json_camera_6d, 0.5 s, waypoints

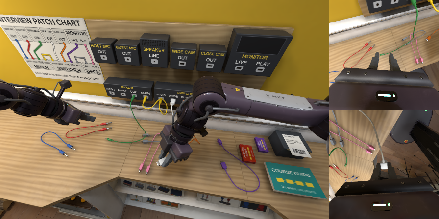R -3 176 495, -37 77 52, 41 64 -65, 19. L -313 32 588, 30 25 92, 85 37 -38, 28. Base. Head -2 44. Camera 659, 0 -72 -70
{"right": {"position": [-0.003, 0.176, 0.495], "rotation": [0.832, 0.028, 0.555, 0.412, 0.639, -0.650], "gripper": 0.019}, "left": {"position": [-0.313, 0.032, 0.588], "rotation": [0.439, -0.893, 0.100, 0.845, 0.373, -0.383], "gripper": 0.028}, "base": [0.000, 0.000, 0.000], "head": [-0.042, 0.768]}

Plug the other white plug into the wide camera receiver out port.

{"right": {"position": [-0.024, 0.104, 0.465], "rotation": [0.911, 0.328, 0.250, -0.056, 0.699, -0.713], "gripper": 0.000}, "left": {"position": [-0.313, 0.032, 0.588], "rotation": [0.438, -0.893, 0.099, 0.845, 0.372, -0.383], "gripper": 0.028}, "base": [0.000, 0.000, 0.000], "head": [-0.042, 0.768]}
